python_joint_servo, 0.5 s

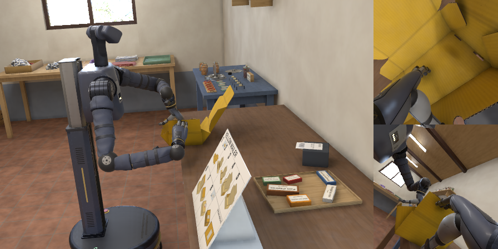R joints 0 31 1 96 -49 78 94, 416 -169 871, 13 89 -44, 6 44 90, 96, tips 15 -12 123, 21 101 126, 4 105 125, -13 107 122, -28 105 102. L joints 65 34 -82 122 55 -93 81, 390 71 813, -39 3 -92, -92 6 39, 96, tips 15 36 106, 21 -130 107, 4 -131 108, -13 -131 104, -31 -125 83. Torso joints 631. Base. Camera 386 -2010 1517, 4 95 -31, 100 -6 -6
right.servo_j([0.001, 0.535, 0.015, 1.683, -0.864, 1.368, 1.641])
right.gripper.move(0.096)
right.move_thumb(0.015, -0.012, 0.123)
right.move_index(0.021, 0.101, 0.126)
right.move_middle(0.004, 0.105, 0.125)
right.move_ring(-0.013, 0.107, 0.122)
right.move_little(-0.028, 0.105, 0.102)
left.servo_j([1.131, 0.592, -1.436, 2.123, 0.959, -1.627, 1.407])
left.gripper.move(0.096)
left.move_thumb(0.015, 0.036, 0.106)
left.move_index(0.021, -0.130, 0.107)
left.move_middle(0.004, -0.131, 0.108)
left.move_ring(-0.013, -0.131, 0.104)
left.move_little(-0.031, -0.125, 0.083)
torso.move(0.631)
base.move(0.000, 0.000, 0.000)

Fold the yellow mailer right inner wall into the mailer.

right.servo_j([0.003, 0.539, 0.018, 1.671, -0.857, 1.377, 1.635])
right.move_thumb(0.015, -0.011, 0.123)
right.move_index(0.021, 0.105, 0.124)
right.move_middle(0.004, 0.106, 0.125)
left.servo_j([1.151, 0.587, -1.409, 2.111, 1.028, -1.651, 1.391])
left.move_thumb(0.015, 0.037, 0.106)
left.move_index(0.022, -0.130, 0.107)
left.move_middle(0.004, -0.136, 0.107)
